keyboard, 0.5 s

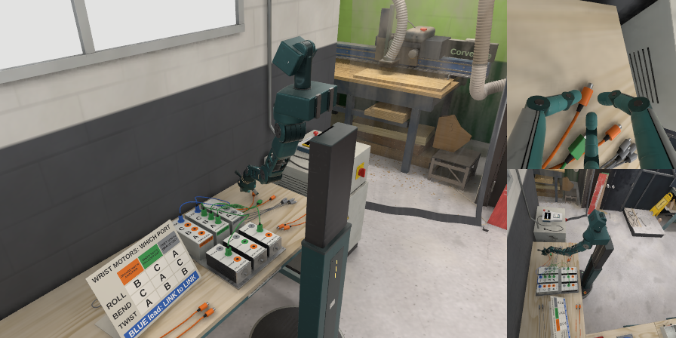R -32 1203 1943, 27 77 58, 95 -31 -3, 31, tips 0 -26 152, 17 10 150, -22 13 152. Base. Camera 1252, -1 48 88, 100 2 0

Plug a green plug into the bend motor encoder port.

> d9 r12 s29 z8 index 4 2 1 middle -2 1 1
